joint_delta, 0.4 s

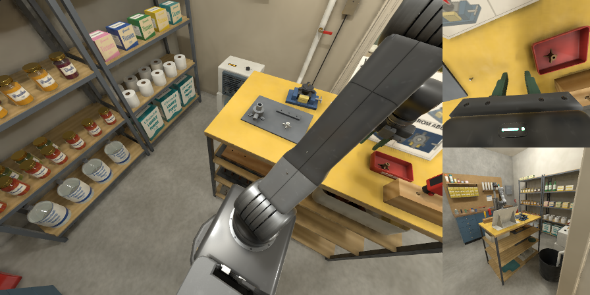R joints 24 39 79 0 62 -10, 513 -277 993, 0 0 -100, -25 -97 0, 36. Torso joints 487. Base. Head 29 54. Camera -104 34 1518, 51 28 -81, 48 -88 0

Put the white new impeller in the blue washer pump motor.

R390457568502475609500 B500500500 E499499
